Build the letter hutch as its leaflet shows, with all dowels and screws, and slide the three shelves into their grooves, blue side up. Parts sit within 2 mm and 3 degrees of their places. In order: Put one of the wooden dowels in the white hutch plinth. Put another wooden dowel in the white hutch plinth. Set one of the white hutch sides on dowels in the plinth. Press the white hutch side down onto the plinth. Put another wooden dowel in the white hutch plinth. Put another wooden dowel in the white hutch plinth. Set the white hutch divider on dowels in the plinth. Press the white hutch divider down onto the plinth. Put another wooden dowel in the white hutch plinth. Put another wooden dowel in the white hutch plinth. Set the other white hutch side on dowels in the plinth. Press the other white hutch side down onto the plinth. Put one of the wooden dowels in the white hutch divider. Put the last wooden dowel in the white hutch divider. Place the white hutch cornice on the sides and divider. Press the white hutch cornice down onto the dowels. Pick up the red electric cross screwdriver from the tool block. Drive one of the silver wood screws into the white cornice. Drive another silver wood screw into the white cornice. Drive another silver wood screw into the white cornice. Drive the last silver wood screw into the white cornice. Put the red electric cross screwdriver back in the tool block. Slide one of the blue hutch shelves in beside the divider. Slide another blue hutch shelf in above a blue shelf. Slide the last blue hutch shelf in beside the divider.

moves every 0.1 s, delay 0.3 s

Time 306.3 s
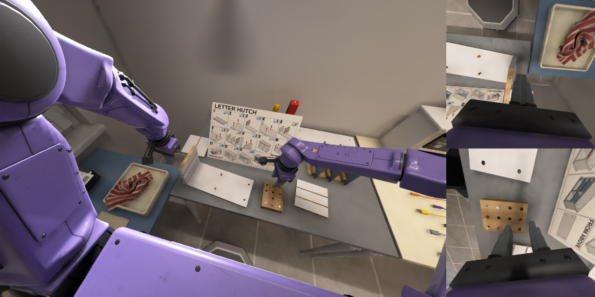C552 R562654323500600500504500600035e613559267 L448626332500600501407500536000e455507278 E514552

R546503490500513500500
R546503490500513500500
R545504491500513499503
R542509493500511499500
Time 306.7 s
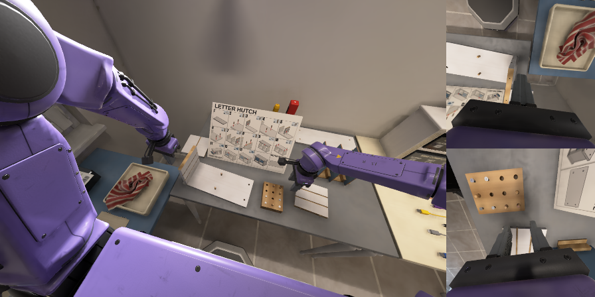C552 R579655319500600500521500598039e621560256 L448626332500600501407500536000e455507277 E514552

R538515495500509499500
R530525497
R522531500
R512529501
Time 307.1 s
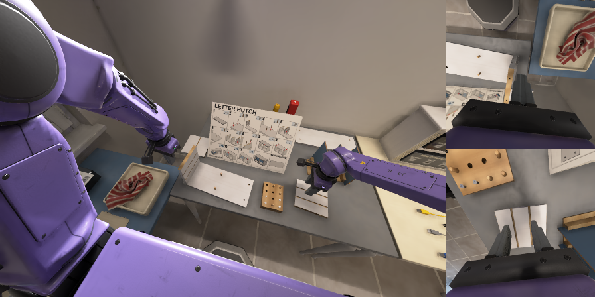C552 R595657316500600500536500593042e626562248 L448626332500600501407500536000e455507278 E514552

R504521502500500500500
R500511501
hold
hold
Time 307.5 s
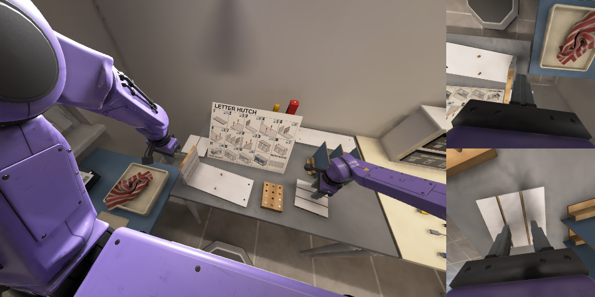C552 R602666315500600500539500592042e626566249 L448626332500600501407500536000e455507278 E514552

hold
R500500500
hold
hold
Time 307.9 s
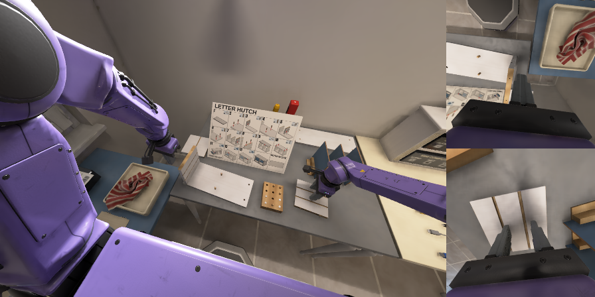C552 R603669316500600500539500592042e625567250 L448626332500600501407500536000e455507278 E514552

hold
R500501500
R500502500
R500503500
R500503500
R500503500
hold
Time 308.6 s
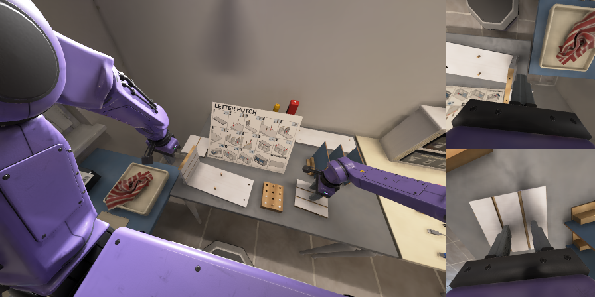C552 R603670316500600500539500592042e625567250 L448626332500600501407500536000e455507278 E514552

R500502499
R500502499
R500503499
R500503500
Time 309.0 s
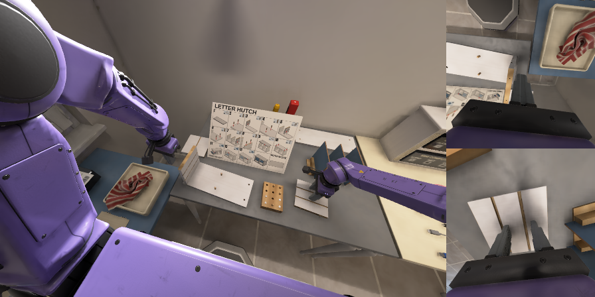C552 R603671316500600500539500592042e625568251 L448626332500600501407500536000e455507278 E514552

R500503501
R500500500
hold
hold
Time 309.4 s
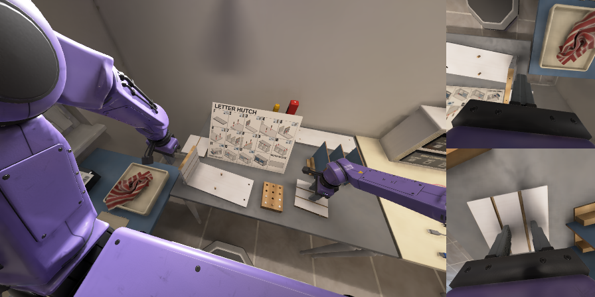C552 R603671316500600500539500592042e625568251 L448626332500600501407500536000e455507278 E514552

hold
hold
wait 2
R502502498
R504503494
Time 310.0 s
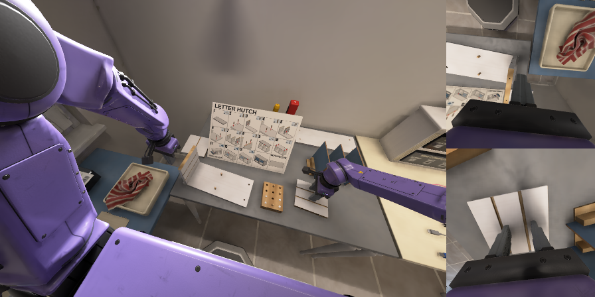C552 R603671315500600500539500592042e625568251 L448626332500600501407500536000e455507278 E514552

R508503488
R512503483
R514503481
R515504480
R514503480
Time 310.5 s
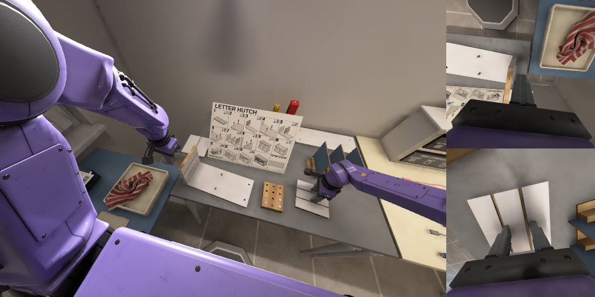C552 R605671312500600500539500592042e627568247 L448626332500600501407500536000e456507278 E514552

R514503480
R513503480
R514503480
R514502480
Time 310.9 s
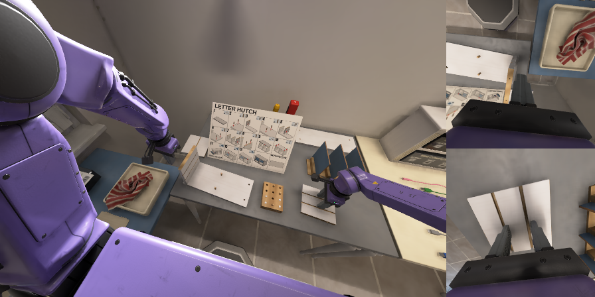C552 R610671305500600500539500592042e629568239 L448626332500600501407500536000e455507278 E514552

R514502480
R513502480
R513502480
R514503480
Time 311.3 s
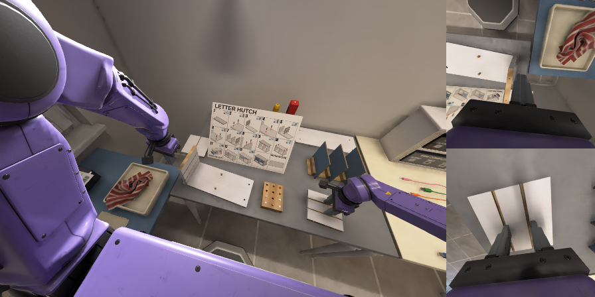C552 R615671298500600500539500592042e631570230 L448626332500600501407500536000e455507278 E514552

R514503481
R514502480
R514502480
R514502480
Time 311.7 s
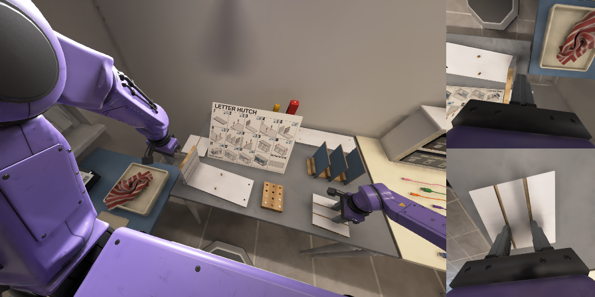C552 R620671291500600500539500592042e632573220 L448626332500600501407500536000e455507278 E514552

R514502480
R514502481
R513502481
R513502481
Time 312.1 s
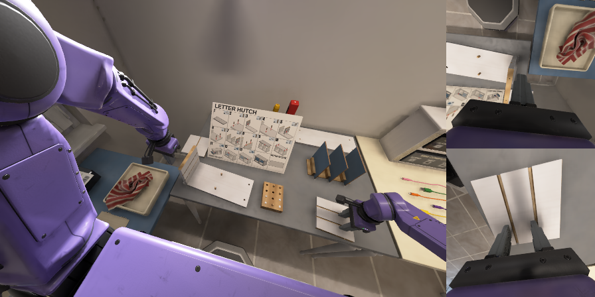C552 R624671283500600500539500592042e630578209 L448626332500600501407500536000e455507278 E514552

R511502484
R509502488
R506502492
hold
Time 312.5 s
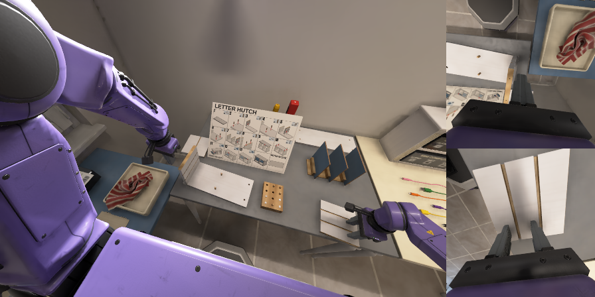C552 R628671277500600500539500592042e628583201 L448626332500600501407500536000e455507278 E514552

hold
hold
R500498500
R500496502
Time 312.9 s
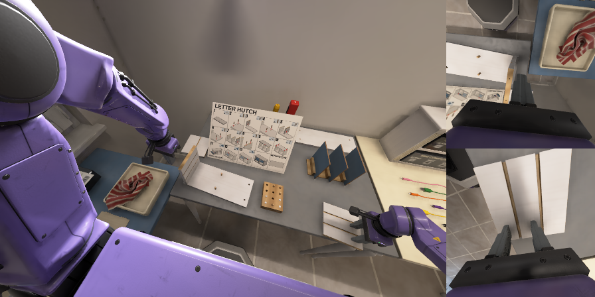C552 R630671275500600500539500592042e627585197 L448626332500600501407500536000e455507278 E514552

R497495507
R494495513
R492496519
R491498522
R491500523
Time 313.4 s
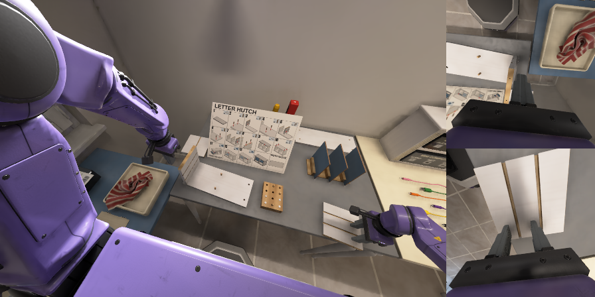C552 R629670276500600500539500592042e627584199 L448626332500600501407500536000e455507278 E514552

R491501521
R493500517
R495500511
R497500505
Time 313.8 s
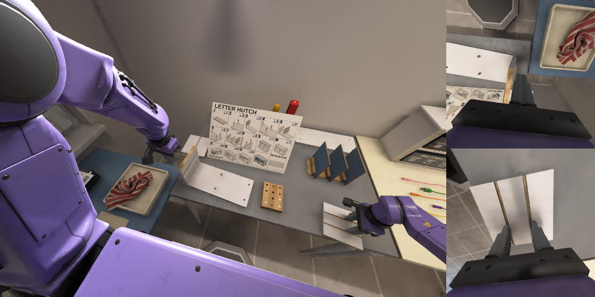C552 R626670284500600499539500592042e630577210 L448626332500600501407500536000e455507277 E514552

hold
hold
R500500500
hold
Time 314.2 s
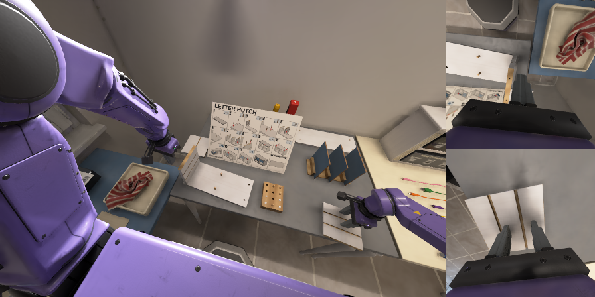C552 R625670288500600500539500592042e631575214 L448626332500600501407500536000e455507277 E514552

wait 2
R500501500
R500502500
R500503500
R500503500
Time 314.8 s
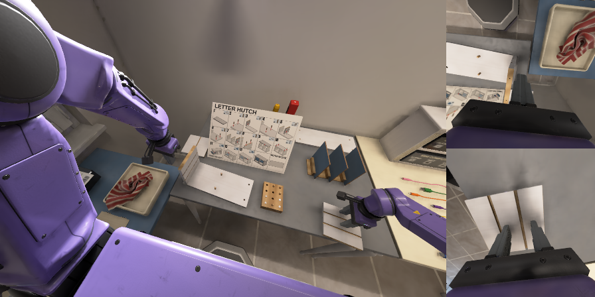C552 R625670288500600500539500592042e631575214 L448626332500600501407500536000e455507277 E514552

R499503500
hold
R499502501
R500502500
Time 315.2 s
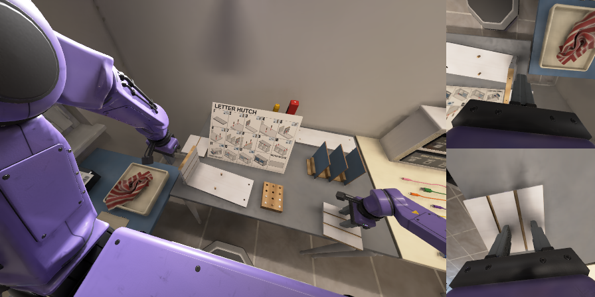C552 R625671288500600500539500592042e631574215 L448626332500600501407500536000e455507277 E514552

R500503500
R500500500
hold
hold
hold
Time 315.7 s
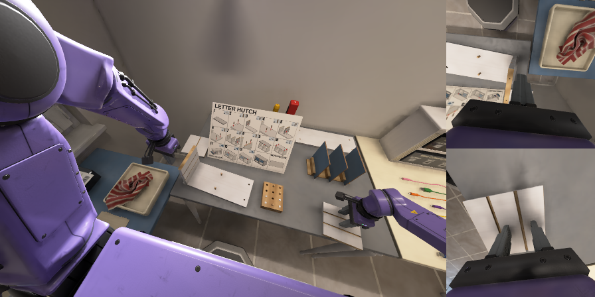C552 R625671288500600500539500592042e631574216 L448626332500600501407500536000e455507278 E514552

hold
hold
R500501500
R501502500
R500503500
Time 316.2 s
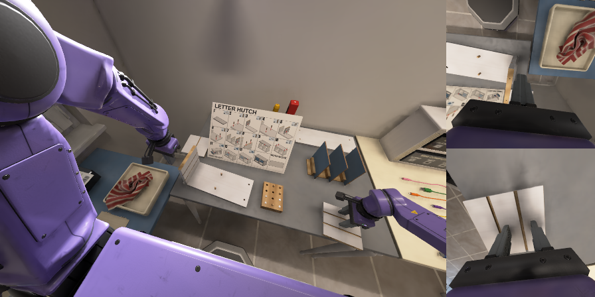C552 R624671288500600500539500592042e631574216 L448626332500600501407500536000e455507278 E514552

R500504500
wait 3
R501503500
R501503499
R502503497
R503503494
R504503490
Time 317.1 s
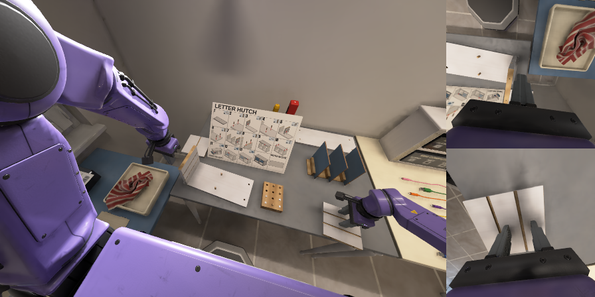C552 R625671288500600500539500592042e632574216 L448626332500600501407500536000e455507278 E514552

R504503487
R504503487
R504503487
R504503488
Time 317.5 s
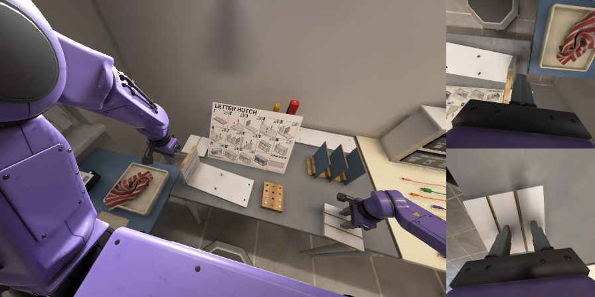C552 R625671286500600500539500592042e631576212 L448626332500600501407500536000e455507278 E514552

R504503488
R504502488
R504502489
R504503491
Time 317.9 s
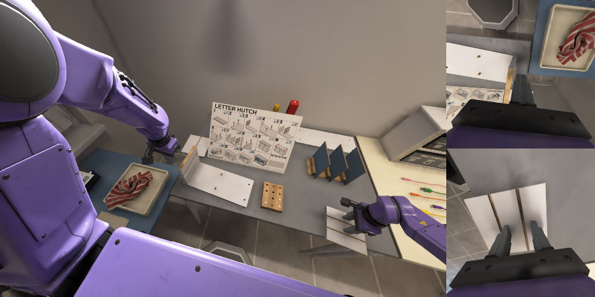C552 R627671282500600500539500592042e629580205 L448626332500600501407500536000e455507278 E514552

R503503493
hold
hold
hold
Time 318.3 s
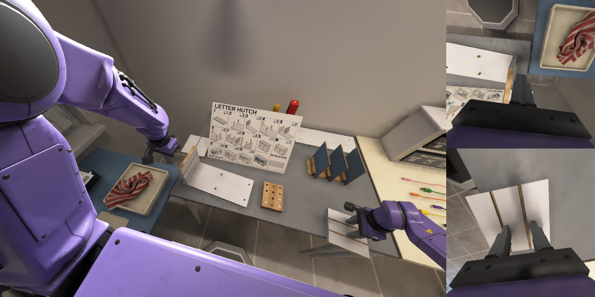C552 R628671278500600500539500592042e628583201 L448626332500600501407500536000e455507278 E514552

hold
R501504499
hold
R501505499
R500505498
R500505497
R500505495
R499505494
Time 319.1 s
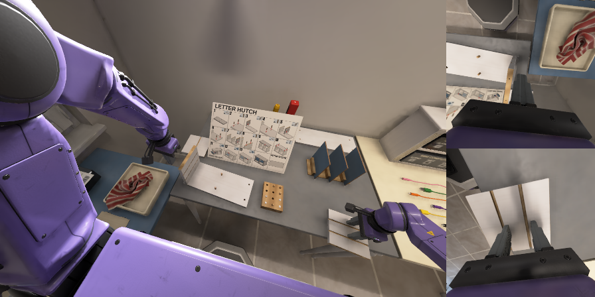C552 R628671278500600500539500592042e628583201 L448626332500600501407500536000e456507278 E514552

R499505493
R499505494
R499505495
R499505494
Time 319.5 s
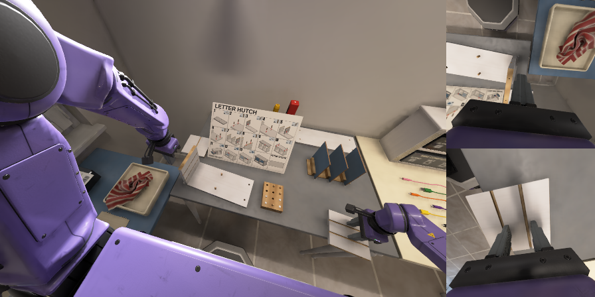C552 R628671277500600500539500592042e628584199 L448626332500600501407500536000e456507278 E514552

R499505494
hold
hold
hold
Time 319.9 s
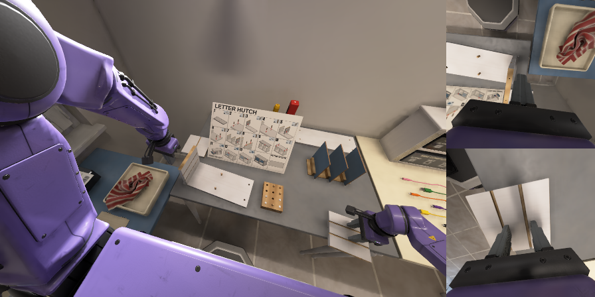C552 R627671275500600500539500592042e627585197 L448626332500600501407500536000e455507278 E514552

R501498500
R500495499
R499486498501500499500
R497481495503500499500
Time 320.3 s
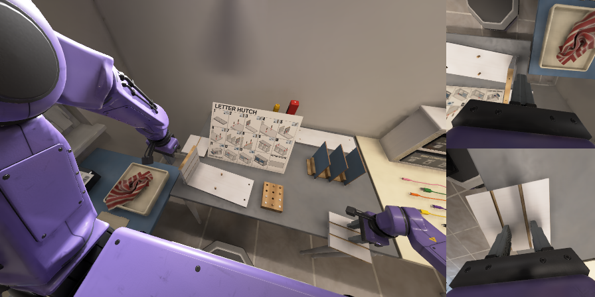C552 R627671275500600500539500592042e626585197 L448626332500600501407500536000e455507278 E514552

R495484491507500497500
R493492486511500495500
R492499484514500494500
R491501484516500493500
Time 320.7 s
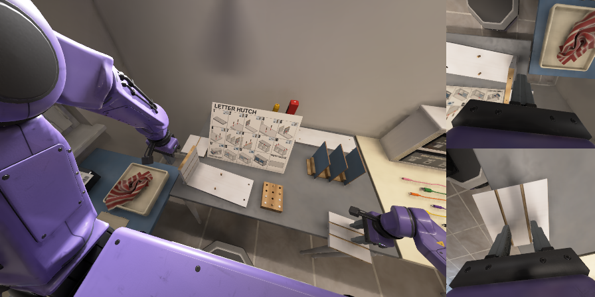C552 R626666274501600502539497592042e624587193 L448626332500600501407500536000e455507277 E514552

R491501483516500493500
R490500482516500493500
R491500482515500494500e451503460
R491501482515500494500e452494464
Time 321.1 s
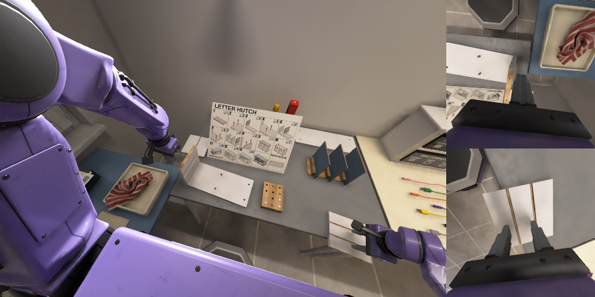C552 R623665268509597520538478590042e613592177 L448626332500600501407500536000e455507278 E514552

R491500482515500494500e455485469
R491499482516500493500e468467474
R491498482516501493500e483452482
R491498483516500493500e494447490
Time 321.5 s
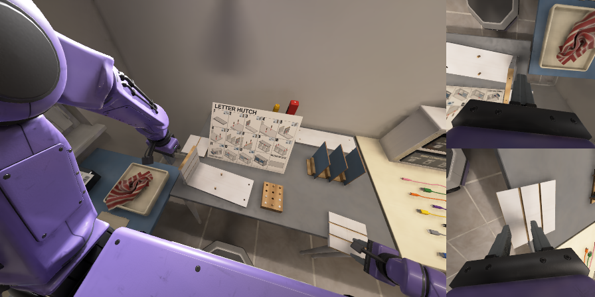C552 R620666260518589541535455582042e591593160 L448626332500600501407500536000e455507278 E514552

R491498485514500494500e498455496 Le500498501
R493498488513500495500e499467499
R494499491512500496500e499479500
R495502494511499497500e499491500
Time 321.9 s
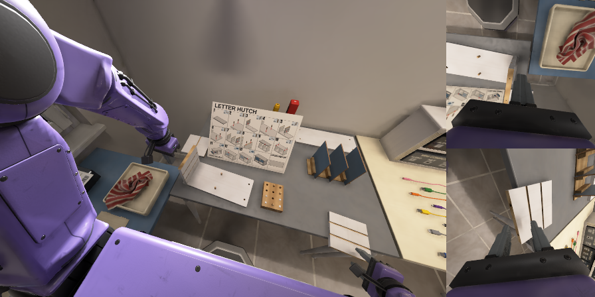C552 R617664254526578557530437572042e587574155 L448625332500600501407500536000e455507277 E514552

R497503497510499497500e498501500
R499504500510500496500e498507499
R500505502511500495500e499512499
R500505503512500495500e499514498
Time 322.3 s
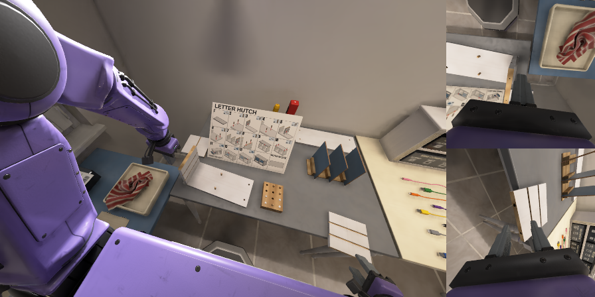C552 R615665251529569567527427563042e586570155 L448626332500600501407500536000e455508278 E514552

R500504503514500495500e502515501 Le500499500
R501505503515500495500e511514505 Le500501499
R500504503516499494500e520513510
R500505503516499494500e525514513
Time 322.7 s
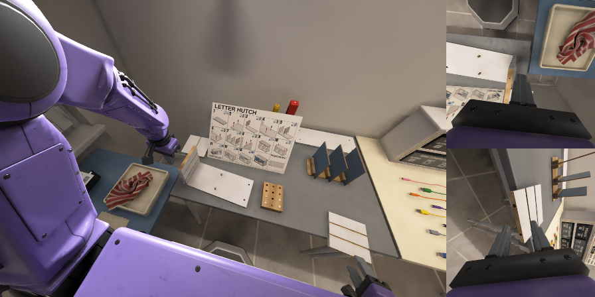C552 R615667252533557576522418552042e586573154 L448626332500600501407500536000e455507278 E514552

R501505503516499493500e524518514
R502505503516500493500e521521514
R502506503515500493500e517525514
R501506502515500494500e513527514
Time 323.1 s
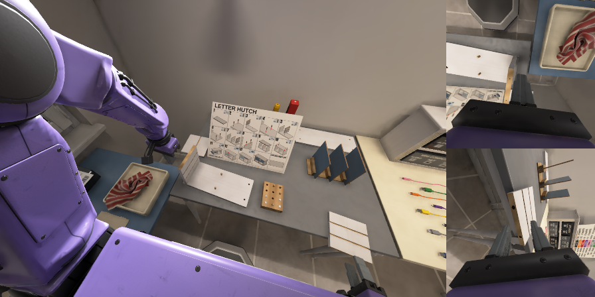C552 R615668253536535586514406532042e594579158 L448625332500600501407500536000e455507277 E514552

R501506501515500494500e510528513
R500506501515500494500e507528513
R500505501512500495500e504524511
R500503501509500497500e503517509
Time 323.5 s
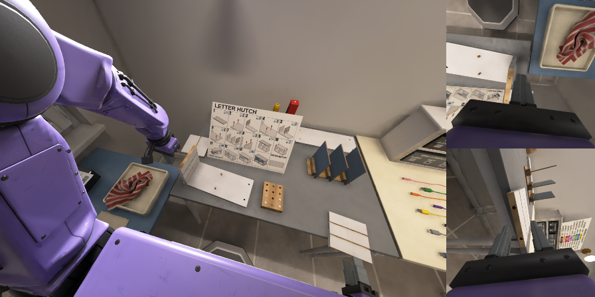C552 R616671253538514591506401513042e599589163 L448625332500600501407500536000e455507277 E514552

R500502500505500498500e502509506
hold
hold
hold
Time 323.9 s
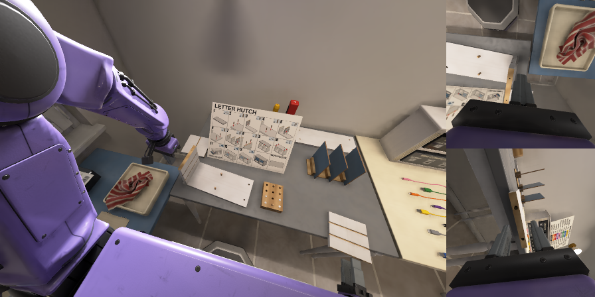C552 R616673254539500592501400500042e601597167 L448626332500600501407500536000e455507278 E514552

R500500501
R502500506
R504501512
R506501515
R506501516
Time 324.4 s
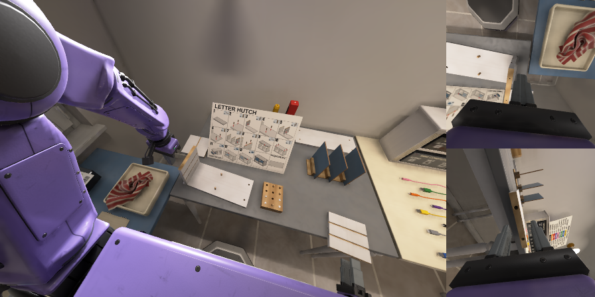C552 R616673254539500592500400500042e601597167 L448626332500600501407500536000e455507278 E514552

R507500516
R506500517
R506500516e502506504
R505500514
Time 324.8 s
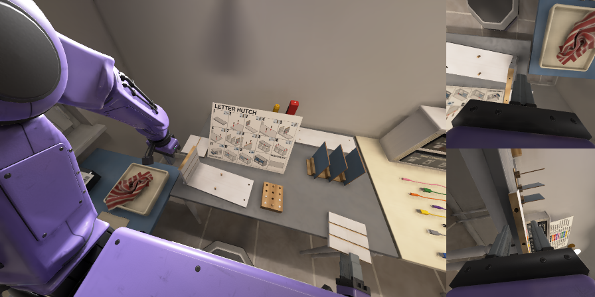C552 R617673258539500592500400500042e602599169 L448626332500600501407500536000e455507278 E514552

R504499509
hold
hold
hold
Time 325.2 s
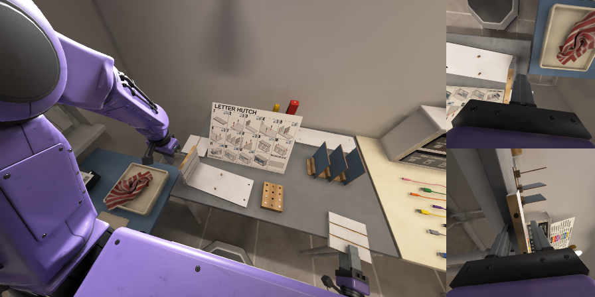C552 R620673264539500592500400500042e603601171 L448626332500600501407500536000e455507278 E514552

R500500500500500500460
R500500500500500500460
R500500500500500500472
hold
